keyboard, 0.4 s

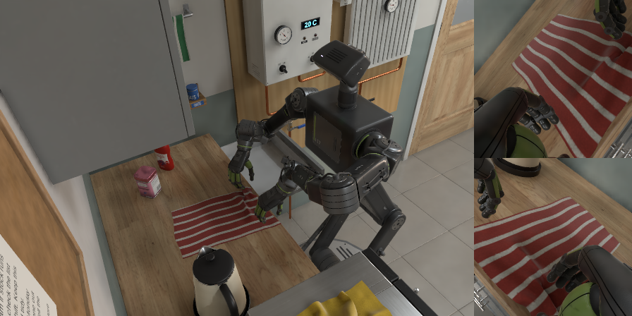R -55 1024 1116, 21 97 -12, -70 6 -72, 41, tips 15 19 124, 21 75 125, 4 75 125, -13 76 121, -27 77 109. L 30 1029 940, 7 100 0, 99 -7 11, 41, tips 15 -19 124, 21 -75 125, 4 -75 125, -12 -76 122, -28 -78 109. Base. Camera 2002, -6 62 78, 100 9 0

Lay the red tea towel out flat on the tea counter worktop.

R> a9 r23 s5 L> a9 r23 s5 x1
